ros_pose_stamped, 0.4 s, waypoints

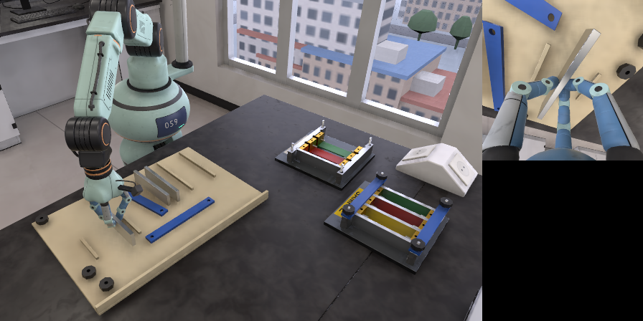R 438 -475 69, 0 0 -100, -8 -100 0, 4, tips 0 -15 146, 7 5 143, -3 5 145. Base. Camera 1128 -770 733, -54 61 -58, 75 66 0
pose: {position: {x: 0.4379, y: -0.4749, z: 0.0693}, orientation: {x: -0.999, y: 0.038, z: 0.000, w: 0.001}}
gripper: {position: 0.0040}
thumb: {thumb_x: 0.0000, thumb_y: -0.0148, thumb_z: 0.1458}
index: {index_x: 0.0072, index_y: 0.0054, index_z: 0.1434}
middle: {middle_x: -0.0033, middle_y: 0.0053, middle_z: 0.1447}
base: {forward: 0.0000, left: 0.0000, turn_left: 0.000}

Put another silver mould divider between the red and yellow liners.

pose: {position: {x: 0.4426, y: -0.4627, z: 0.1107}, orientation: {x: -0.999, y: 0.038, z: -0.001, w: 0.001}}
gripper: {position: 0.0144}
thumb: {thumb_x: 0.0000, thumb_y: 0.0074, thumb_z: 0.1327}
index: {index_x: -0.0139, index_y: -0.0080, index_z: 0.1264}
middle: {middle_x: 0.0196, middle_y: -0.0115, middle_z: 0.1241}
base: {forward: 0.0001, left: 0.0000, turn_left: 0.000}
